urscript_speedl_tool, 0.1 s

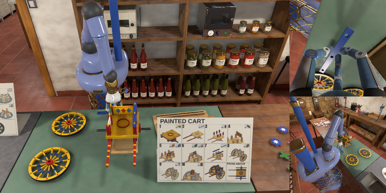R -196 875 1026, 0 100 0, 7 0 -100, 16, tips 0 -22 147, 12 8 144, -10 7 145. Base. Camera 937, -1 60 80, 100 2 0

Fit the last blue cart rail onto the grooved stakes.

speedl(in_tool([-0.016, 0.021, -0.198, 0.03, 0.00, 0.61]), a=5)
rq_move(253)
set_thumb([0.000, 0.000, 0.000])
set_index([0.000, 0.000, 0.000])
set_middle([0.000, 0.000, 0.000])
set_base([0.000, 0.000, 0.00])
